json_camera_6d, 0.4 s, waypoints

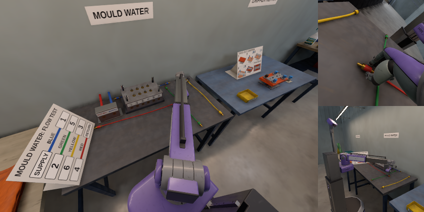R 241 -62 1118, 1 62 79, 38 73 -57, 11, tips 15 35 121, 23 62 123, 7 60 122, -8 29 70, -16 30 60. Base. Camera 808, 0 -67 -75
{"arm": {"position": [0.241, -0.062, 1.118], "rotation": [0.926, -0.304, 0.224, 0.378, 0.727, -0.573], "gripper": 0.011, "thumb": [0.015, 0.035, 0.121], "index": [0.023, 0.062, 0.123], "middle": [0.007, 0.060, 0.122], "ring": [-0.008, 0.029, 0.070], "little": [-0.016, 0.030, 0.060]}, "base": [0.000, 0.000, 0.000]}

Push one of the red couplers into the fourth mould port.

{"arm": {"position": [0.243, -0.079, 1.092], "rotation": [0.917, -0.333, 0.219, 0.399, 0.740, -0.542], "gripper": 0.000, "thumb": [0.018, 0.060, 0.110], "index": [0.021, 0.048, 0.119], "middle": [0.005, 0.047, 0.117], "ring": [-0.008, 0.028, 0.065], "little": [-0.016, 0.031, 0.057]}, "base": [0.000, 0.000, 0.000]}
